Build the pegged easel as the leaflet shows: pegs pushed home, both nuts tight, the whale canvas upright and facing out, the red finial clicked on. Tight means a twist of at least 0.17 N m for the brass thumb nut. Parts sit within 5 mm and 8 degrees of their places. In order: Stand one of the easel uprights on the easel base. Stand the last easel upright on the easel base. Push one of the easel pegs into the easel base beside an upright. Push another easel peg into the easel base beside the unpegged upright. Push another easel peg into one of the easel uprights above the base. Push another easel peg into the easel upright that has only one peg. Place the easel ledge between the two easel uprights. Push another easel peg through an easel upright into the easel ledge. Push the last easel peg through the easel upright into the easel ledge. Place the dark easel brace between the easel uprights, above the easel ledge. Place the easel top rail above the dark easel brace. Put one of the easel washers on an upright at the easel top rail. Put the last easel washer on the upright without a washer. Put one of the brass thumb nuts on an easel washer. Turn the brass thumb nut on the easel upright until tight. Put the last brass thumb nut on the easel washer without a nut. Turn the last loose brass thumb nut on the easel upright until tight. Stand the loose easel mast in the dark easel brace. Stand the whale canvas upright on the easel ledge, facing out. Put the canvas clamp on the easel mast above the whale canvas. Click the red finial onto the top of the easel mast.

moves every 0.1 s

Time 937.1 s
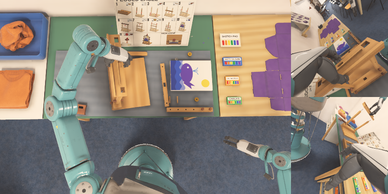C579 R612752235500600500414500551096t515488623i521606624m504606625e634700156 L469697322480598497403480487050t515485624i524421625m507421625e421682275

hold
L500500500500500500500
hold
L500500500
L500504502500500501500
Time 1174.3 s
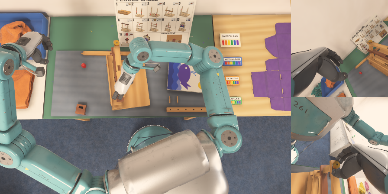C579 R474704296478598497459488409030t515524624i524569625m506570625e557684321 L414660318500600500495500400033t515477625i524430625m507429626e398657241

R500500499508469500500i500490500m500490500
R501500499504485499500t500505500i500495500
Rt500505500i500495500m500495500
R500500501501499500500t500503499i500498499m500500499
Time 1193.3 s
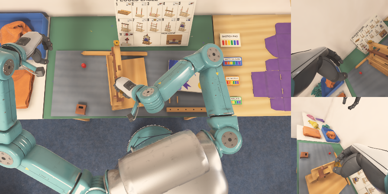C579 R475704295479598497438489578015t515532624i524561625m505564625e556678321 L414660318500600500495500400033t515477625i524430625m507429626e398657241

R499500500497514499500t502529488
R500499500499506500500
hold
hold
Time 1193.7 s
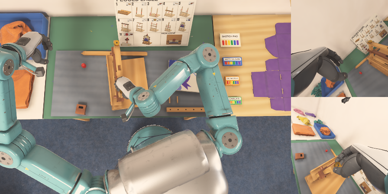C579 R475704295479598497449491586015t515532624i523561625m505564625e553676320 L414660318500600500495500400033t515477625i524430625m507429626e398657241

hold
R500500500500498500500t501515495i499493498m500492497
R500500501501493500500t501500500i500500501m500499500
R501500501505478500500t500499500i500501500m500501500
R501500500508463501500t500499500i500502500m500502500
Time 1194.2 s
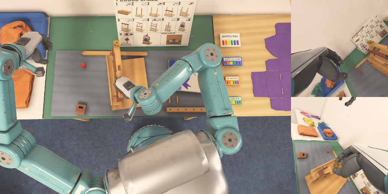C579 R474704295480598497437489577019t516530624i524562626m505564625e556677321 L414660318500600500495500400033t515477625i524430625m507429626e398657241

R501501500509455501500t499499499i500502499m500503499e542512505
R501501501510453502500t499498500i500503500m500503500
R501500501510452502500t499494500i500506500m500505500
R500500501510452502500i500506500m501503501
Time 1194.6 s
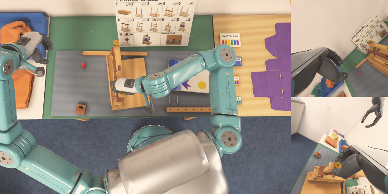C579 R475704295480598498404481521025t515527624i524566625m505568625e571681322 L414660318500600500495500400033t515477625i524430625m507429626e398657241

R500499501509452502500t500496500i500504500
R500500501509453502500i500501500
R500500501510453502500t501500500
R499500500510453502500
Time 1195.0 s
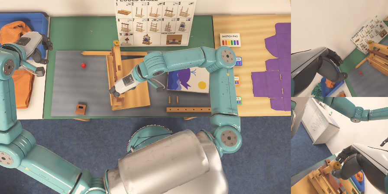C579 R475704296479598498413481454031t515523624i524570625m506570625e571685322 L414660318500600500495500400033t515477625i524430625m507429626e398657241

R499500500510452501500
R499500500510452501500
R500500500510453501500
R500500501510456501500
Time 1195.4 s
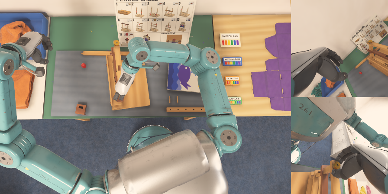C579 R475704296479598497463489408031t515524624i524570625m506570625e556686321 L414660318500600500495500400033t515477625i524430625m507429626e398657241

R500500500507471501500
hold
hold
hold
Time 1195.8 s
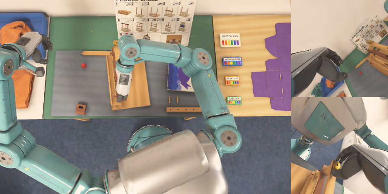C579 R475704296478598497488494401031t515524624i524570625m506570625e549685319 L414660318500600500495500400033t515477625i524430625m507429626e398657241

hold
R499500501
Rt500502500i500498500m500497500
Rt500507500i500492500m500491500
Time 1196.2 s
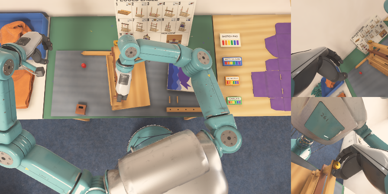C579 R475704296479598497488495401030t515524624i524569625m506569625e549685319 L414660318500600500495500400033t515477625i524430625m507429626e398657241

Rt500503500i500497500m500497500
Rt500508498i499496499m500496498
Rt501518494i499492497m500493496
Rt503528489i498487495m499487494
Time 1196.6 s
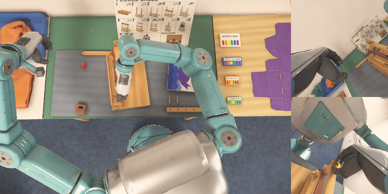C579 R475704296479598498487495401018t515531623i523564625m506564624e549685319 L414660318500600500495500400033t515477625i524430625m507429626e398657241

R500500500499503500500t503527490i498486496m499487495
R501500500496522499500t503526490i498486496e521502505
R501500499492538499500m500487495
R501500499493530500500t504526489i498486495
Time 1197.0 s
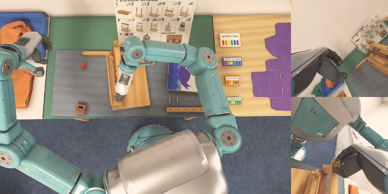C579 R475704296479598498461490409015t514532623i524563625m506563624e556686321 L414660318500600500495500400033t515477625i524430625m507429626e398657241

R500500500496513500500
R499500500
hold
hold
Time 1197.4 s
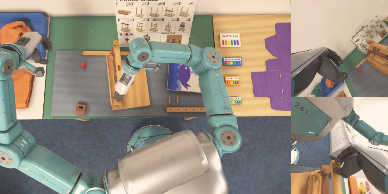C579 R475704296479598497451487414015t513532623i524562625m506563624e559687321 L414660318500600500495500400033t515477625i524430625m507429626e398657241

R500500500500502500500
R500500500500504500500t507527489
R500500500499506500500
R500500500499506500500
